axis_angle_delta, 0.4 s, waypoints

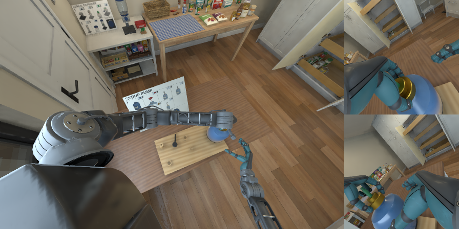R 570 -52 984, 6 96 -27, 100 -6 0, 96, tips 15 -12 123, 21 106 124, 4 106 125, -13 107 122. L 600 64 1004, -1 1 -100, -100 5 1, 53, tips 16 -11 124, 24 -79 125, 6 -79 125, -10 -40 65. Base. Camera 196 51 1668, 25 36 -90, 82 -58 0

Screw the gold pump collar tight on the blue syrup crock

right position: 0.0 0.0 0.0; thumb: 0.0 0.0 0.0; index: 0.0 0.0 0.0
left position: 0.1 0.1 -0.1; rotation: -0.01 0.01 -1.00 47.9; gripper: 3.6; thumb: -0.1 -1.7 -0.2; index: -0.1 0.8 -0.1; middle: 0.0 0.9 -0.2; ring: 0.0 0.0 -0.4
base: 0.0 0.0 0.0
